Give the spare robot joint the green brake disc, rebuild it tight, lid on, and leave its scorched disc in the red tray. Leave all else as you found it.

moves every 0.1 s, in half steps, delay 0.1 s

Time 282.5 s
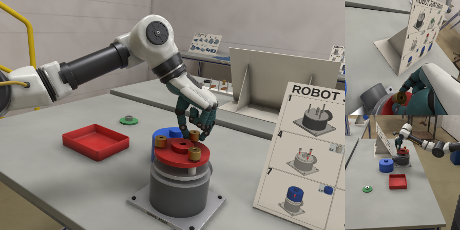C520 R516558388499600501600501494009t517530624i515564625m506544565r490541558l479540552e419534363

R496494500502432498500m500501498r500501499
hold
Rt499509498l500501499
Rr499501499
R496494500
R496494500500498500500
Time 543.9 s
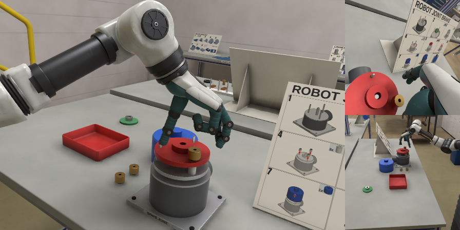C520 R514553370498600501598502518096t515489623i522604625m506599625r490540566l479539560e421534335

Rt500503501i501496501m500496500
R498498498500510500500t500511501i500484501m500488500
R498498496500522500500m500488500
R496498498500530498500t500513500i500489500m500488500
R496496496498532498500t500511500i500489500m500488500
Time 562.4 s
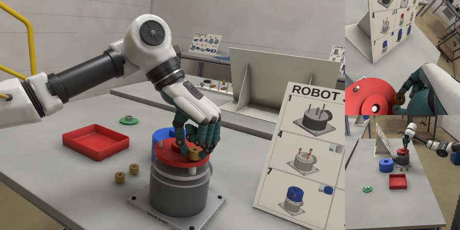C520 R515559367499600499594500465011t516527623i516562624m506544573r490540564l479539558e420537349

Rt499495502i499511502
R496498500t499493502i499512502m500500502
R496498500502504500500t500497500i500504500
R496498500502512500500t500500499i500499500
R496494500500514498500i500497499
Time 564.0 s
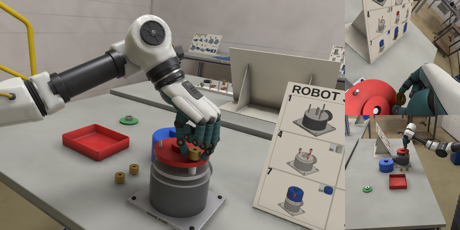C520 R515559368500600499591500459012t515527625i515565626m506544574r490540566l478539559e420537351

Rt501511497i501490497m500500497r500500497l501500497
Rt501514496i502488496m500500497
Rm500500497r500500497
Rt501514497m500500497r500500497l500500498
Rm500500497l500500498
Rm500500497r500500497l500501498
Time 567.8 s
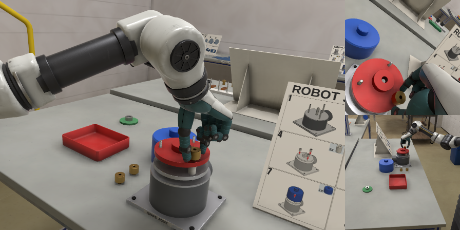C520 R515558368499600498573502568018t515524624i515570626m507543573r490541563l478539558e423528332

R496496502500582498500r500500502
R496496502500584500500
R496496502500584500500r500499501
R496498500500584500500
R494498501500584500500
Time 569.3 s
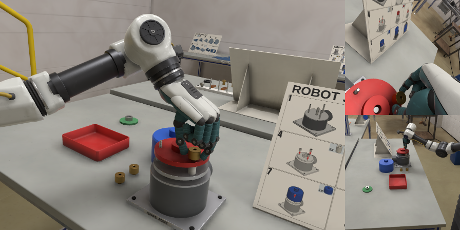C520 R515559368499600499591500459012t516528624i515566626m507543574r490540566l478539559e420537351

Rt500511497i501489497m500500497r500500497l501500498
Rt501514496i502485495
Rm500500497r500500497l501501497
Rt501514496m500500497r500500497
Ri502487496m500500497l501500498
R496494500500498500500m500500497r500500497l500500498
R498494498500474500500m500500497l500500498
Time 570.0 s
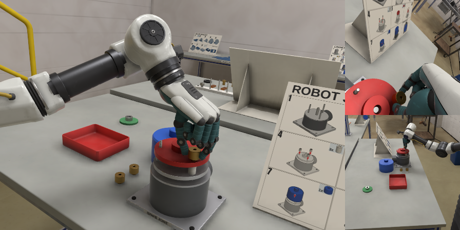C520 R515559368499600499591500459009t516530624i515564625m507543569r490540561l479540556e420537351

R498494498500444500500
R498494498500424500500m500500497r500501497l500501498
R496494498502418500500
R496494500502416500500
R496492500502416500500t500513496m500501498r500501499l500501498
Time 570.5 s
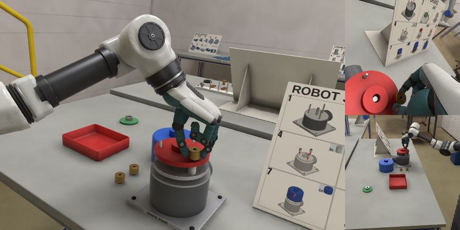C520 R515559368499600499600501503009t516530624i515564625m507543565r490541558l478541552e420537337

R498492500500416502500
R496494498502416502500
R496494498502420500500i502486496m500501500r500501499
R498494498502426500500
R496494498500442500500
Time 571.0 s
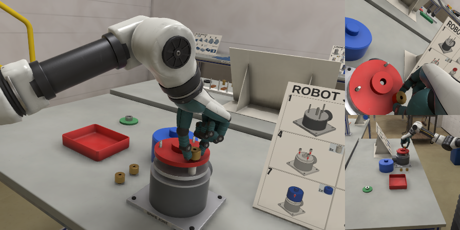C520 R514559368499600498574502568009t515530624i515564625m507545563r490542556l478542551e423529331

R494494501500468500500
hold
hold
hold
hold
hold
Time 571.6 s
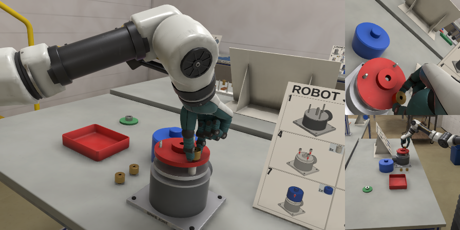C520 R514558368499600498554502584010t516530624i515564625m507545563r490542556l478542551e426523338

hold
R492492497
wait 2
R494494499
hold
Rt500507498i501492498
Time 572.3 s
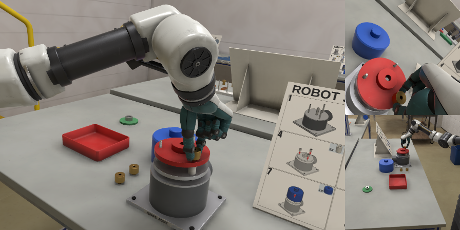C520 R514558368499600498554502584009t516530624i515564625m507545563r490542556l478542551e426523338

Rt500501500i500499500
Rt500498500i500502500
Rt500496500i500504500
Rt500496500i500504500
hold
Rt500498500m500499504r500499502l500499501
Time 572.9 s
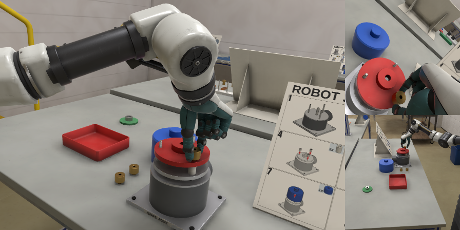C520 R514558368499600498554502584015t516527624i515568626m507545563r490542556l478542551e426523338

Rt500498500m500498507r500498506l501498505
Rm500498508r500499505l500498504
Rm499500506l501499506
R494496499500512500500m499501504r500500502
R494496499500538500500m500500502r500500502l501500504
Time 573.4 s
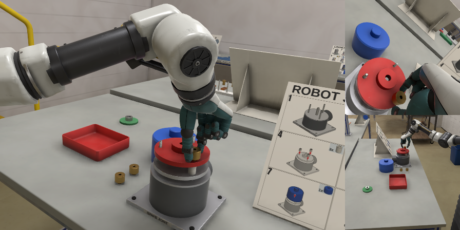C520 R514558368499600498554502584017t515524624i515570626m507543571r490541561l478540555e426523338

R492496499500562498500m500500502r500500502l500500502
R492496499500574498500r500500502
R494496501502580498500r500500502
R496496502502584498500r500500502
R496498502500584498500
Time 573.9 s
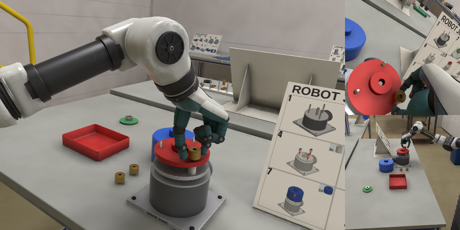C520 R514558368499600498587501549018t515524624i515570626m506543574r490540564l479539559e421532329

R496496502500582500500
R498496502500582500500
R498496500500584500500
R496498500498578500500
R494496501498550500500
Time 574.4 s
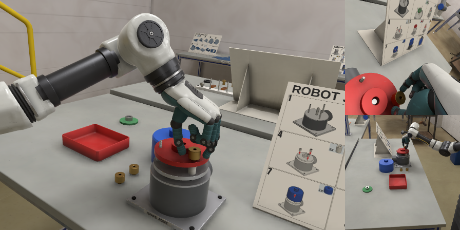C520 R515558368500600500598500480018t515524624i515570626m506543574r490541566l479539559e420538344

hold
hold
hold
hold
hold
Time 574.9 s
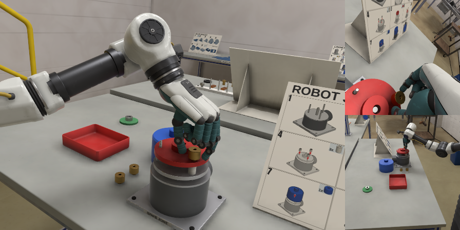C520 R515558367499600499591500459018t515524624i515570626m506543574r490541566l479539559e420537351

R496496502
R498498502
hold
hold
Ri500498500
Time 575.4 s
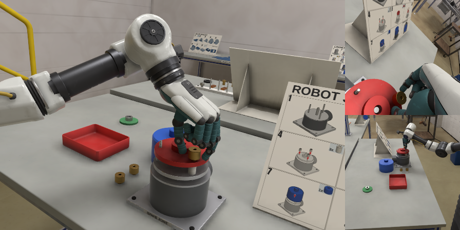C520 R515559368499600499591500459018t515524624i515570626m506543574r490541566l479539559e420537352

Rt499504501i500494500
Ri500494500
Rt500504500i500495499
R498496500i500496499
Rt501506498i501492498m500500499r500500499l500500499
Rt500507498i501492498m500500497r500500497l500500497
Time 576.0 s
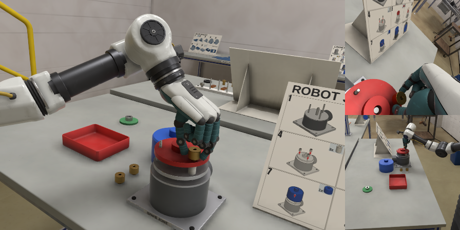C520 R515559368499600499591500459012t515527625i515565625m506543574r490541566l479539559e420537352

hold
Rt501508498i502492498m500500497r500500497l501501497
R496494500500480500500i501491498m500500497r500500497l501501498
R496494500500450500500m500500497l501501498
R496494500502426500500t501508498i501490497m500500497r500500497l500500498
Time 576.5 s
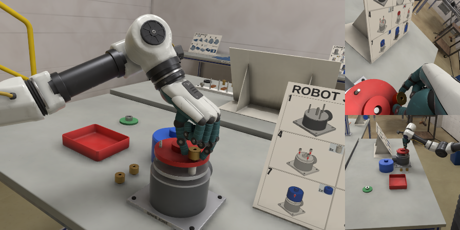C520 R515559368499600499593500463010t515529624i515564625m506544570r490541562l479540555e420537351

R496494498502418500500t500506499i501492498m500500497l500500498
R496494496502416500500t499507498i501491497m500500497r500501497l500500498
R496494498500416502500t499509498i501490497m500500497l500501498
R496494498500416502500t499510498i502489497m500500497
R496494500502416502500t499511497i502487496m500501498r499501499
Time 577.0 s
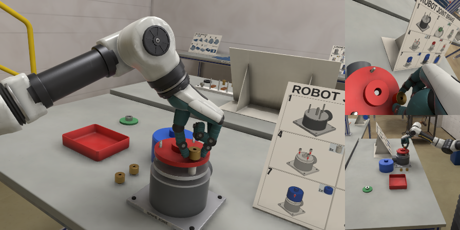C520 R515559368499600498596501529009t516530624i515564625m507544565r490541558l479541552e420535332

R496494498502418500500t500512497i502486496r499501499
R496496498502424500500m500501499
R496496498502436500500t500513496i502485495r500501499
R494496501500462500500
Rt499511497i502487496l500500499
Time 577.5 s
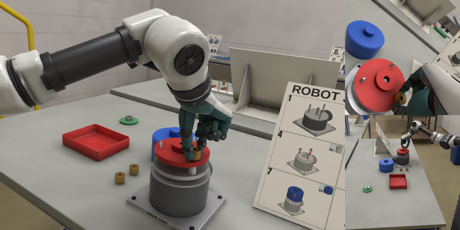C520 R514559368499600499558501581009t516530624i515563625m507545563r490542557l478541551e425525337

Rt498507498i501492498
Rt498505499i501493499m500500501
Rr500500501l500500501
Rt499505499m500500502
R494496499t499504499i501494498r500500502l501500502
R494496497t499503499i501495498m500499502r500499502l501499502
Rm500499503r500499502l501499502
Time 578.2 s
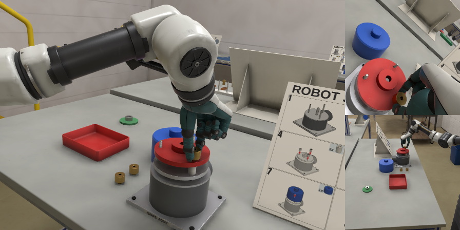C520 R514559369500600498553502585010t515529624i515563626m507545564r490543557l478541552e426523339

Rt499504499i501494499r500499502
Rt499505499i501492498r500500501
hold
Rt500504499i501493498m500500499r500500499
Rt500502500i501497500
Rt500499500i500501500m500500501r500499500
Rt500497500i500503500m500500501r500500501
Rt500495500i500505500
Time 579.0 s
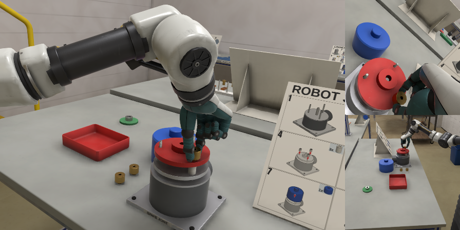C520 R514558368500600498553502585011t515529624i515565626m507544567r490541559l479540554e426523338

Ri500504500
Ri500503500
Rm500500503r500500502l500500502
Rt500499500m500500505r500499504l500500503
Rm499500505r500499505
R494496501502502500500m499500502r500499503
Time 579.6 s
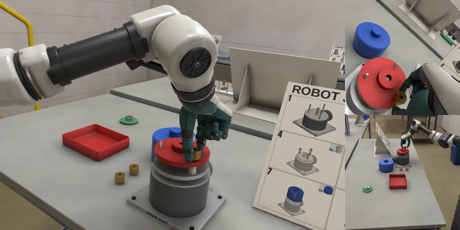C520 R514559368500600498553502585018t515524624i515570626m507543570r490541562l479540556e426523338

R494496499500524500500m500500502r500500502l500500502
R494496499500550500500m500500502
R494496499500568498500
R494496499500576498500l500499502
R494496501500580498500
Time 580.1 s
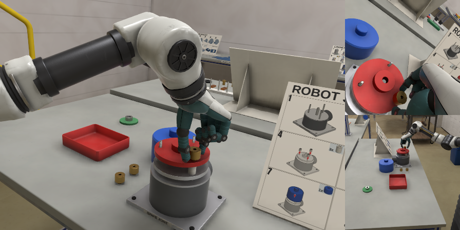C520 R514559368499600498575502566018t515524624i515570626m506543574r490541566l479540558e422529331

R494496503502582500500
R496496502502584498500
R496498500500584500500
R496498500500584500500
R498496500498582500500
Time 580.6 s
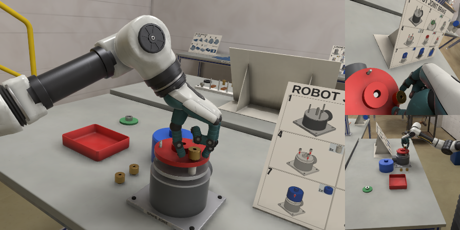C520 R514559368500600500600500502018t515524624i515570626m506543574r490541566l478539560e420537336

R496496500498566500500
R496496502498536500500
hold
hold
hold
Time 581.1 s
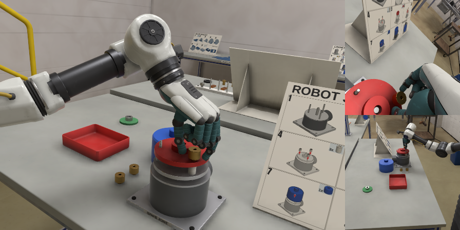C520 R515559368500600499591500459018t515524624i515571626m506543574r490541566l478539560e420537351

hold
hold
hold
R498496500
hold
hold
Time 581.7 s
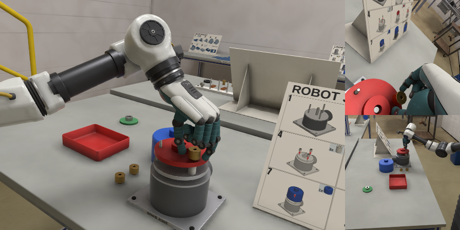C520 R515559368499600499591500459018t515524624i515571626m506543574r490541566l478539560e420537352

hold
Rt500505500i499494500
hold
Ri500493499
Rt500501500
Rt500505499i501492498m500500499r500500499l501500499
Rt501511497i502488497m500500497r500500497l501500497
Rt501514496i502485496
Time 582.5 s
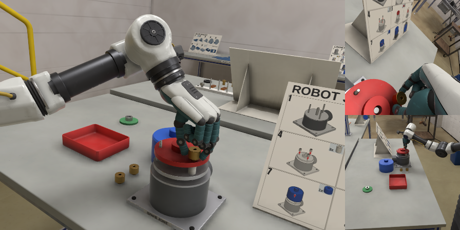C520 R515559368499600499591500459010t515528624i515564625m506543574r490541566l479539560e420537352

Rm500500497r500500497
Rm500500497r500500497l500500498
Rm500500497l500500498
Ri502486495m500500497r500500497l500500498
Rm500500497r500500497l501501498
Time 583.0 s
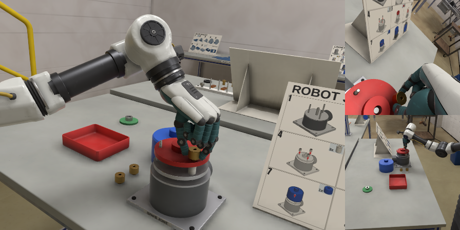C520 R515559368499600499591500459009t515530624i515563625m506543569r490540561l479540555e420537352

R496496500500482500500
R496494500500452500500m500500497r500501498l500501498
R496494498502428500500
R494494499502418500500
R494494501500416502500m500501498r499501498l500501498
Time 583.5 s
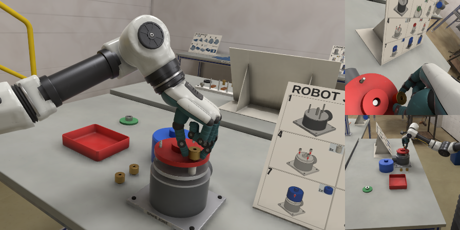C520 R515559368499600499600500492008t515530624i515563625m506544564r491541558l479541553e420538343

R494496501500416502500
R494496501502416502500
R494494501502416500500
R496494500502420500500
R496494498502422502500
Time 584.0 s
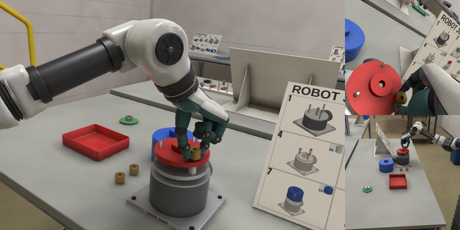C520 R514559368500600498581501559009t515531624i515564625m507545563r490542556l478542551e421532330

R496494500502434502500
R494494501500460500500
hold
hold
R494494499500500500500t501511497i502487496r500501500
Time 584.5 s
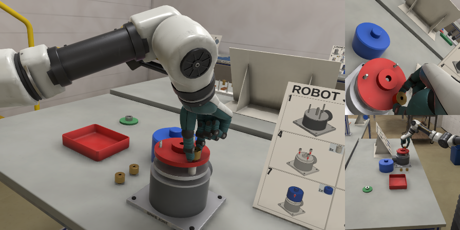C520 R514559368500600498553502585009t515530624i515563625m507544563r490542556l478542551e426523338

Rt500505499i501494499
Rt500499500i500501500r500499500
Rt500497500i500503500r500499500
Rt500496500i500504500
Rt500496500i500503500
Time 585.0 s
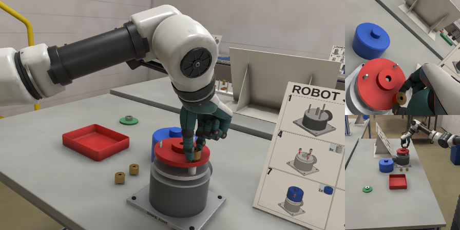C520 R514558368499600499553502585013t515527624i515565625m507544563r490541556l478542551e426523338

Ri500503500m500499502r500500502l500499501
Ri500502500m500499506r500501504l500499504
Ri500502500m500498507r500499505l500499503
Rm500499507l501499505
R494494499m500500503r500497504l500500503
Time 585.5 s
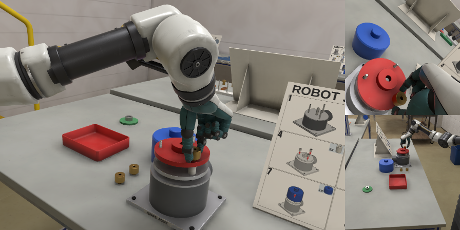C520 R514558368499600498553502585017t515524624i515570625m507543569r490541560l478540554e426523339

R494494497500520500500m500500502l500500503
R494496497500548498500m500500502r500500502l500500502
R494498499500568498500r500500502
R494496501502576498500
R496496500502580500500m500501501r500501502l500499501
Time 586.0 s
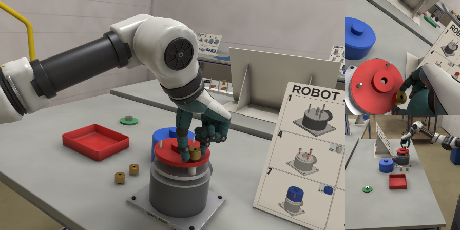C520 R514558368499600498578502563017t515524624i515570625m507542573r490539564l478540558e423529331

R498498502500582500500m500501501r500501501
R498496502500584500500r500501501
R496494502500584498500m500501501l501500501
R494494501500584498500
R494496501498584500500
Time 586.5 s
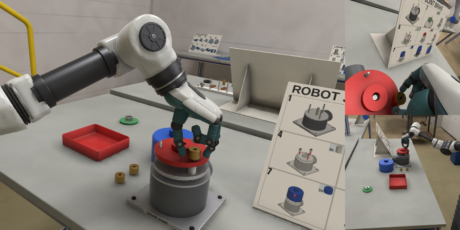C520 R515558368500600500600500497018t515524624i515570625m507543574r490540566l479539559e420537337

R494496501498570500500
R496496502498538500500
hold
hold
R496496498500500500500
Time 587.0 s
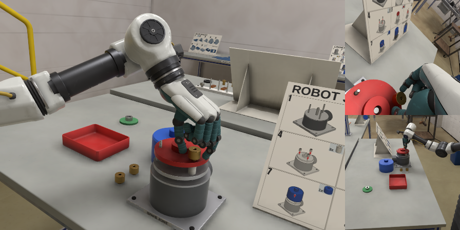C520 R515558368500600499591500459018t515524624i515570625m507544574r490540566l479539560e420537351

hold
Rt500504500i500496500
Ri500495500
Rt500504500
Rt500504500i500496500
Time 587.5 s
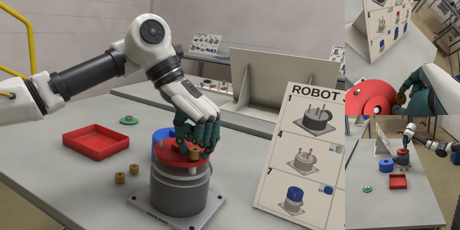C520 R515558368500600499591500459013t515527624i515566625m507544574r490540566l479539560e420537352

Ri500496499
Rt501507498i501491497m500500498r500500498l500500498
Rt501512496i502487496m500500497r500500497
Rt501512496i502487496m500500497l501500497
Rt501513497m500500497r500500497
Rm500500497r500500497l501500497
Rm500500497r500500497
Rm500500497r500500497l500500498
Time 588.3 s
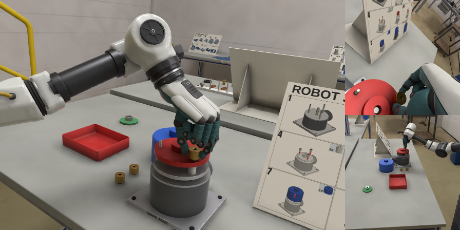C520 R515558368500600499591500459009t516530624i515564625m507544570r490540562l479539556e420537351

R496496500500496500500t500512496m500500497r500500497l500500498
R496496498500472500500
R496496498500442500500m500500497r500501498l500501498
R496494498500422500500
R496494498500416502500
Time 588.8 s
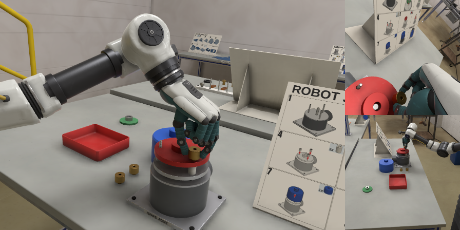C520 R515558368499600499597500476009t515530624i515564625m507544566r491540558l479540553e420538345

R496494498502416502500i502487496m500501498r499501499l500501499
R494494499502416502500
R494496499502416500500
R496496500502416500500t501511497r500501499l500501499
R496496500502420500500
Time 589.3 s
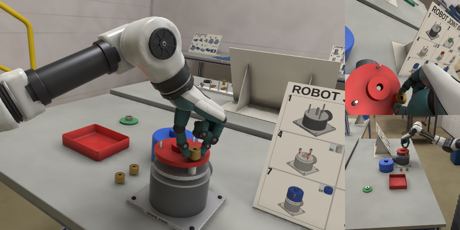C520 R514558368499600498589502546009t515531623i515565625m507545563r490541557l478541551e421532330

R496496498500426502500
R496496500500444500500
R494496501500472500500
hold
hold
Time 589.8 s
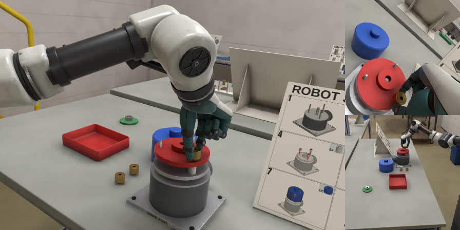C520 R514558368500600498554502584010t515530624i515564625m507545563r490542556l478542551e426523338

R494496499500500500500i502488497r500501500
Rt500506499i501494499
Rt500499500i500501500r500499500
Rt500498500i500502500r500499500
Rt500496500i500503500
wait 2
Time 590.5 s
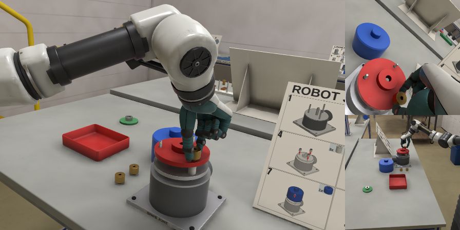C520 R514558368499600498553502585014t515527624i515567625m507545563r490541556l478542551e426523338

Rt500498500i500501500m500499505r500499504l500499501
Rt500498500i500502500m500498507r500499503l501498505
Rm499499508r500499507l500498504
Rm499500506l501498506
R494496499500518500500m499500505
R494496499500544500500m500500502r500500502l501500504
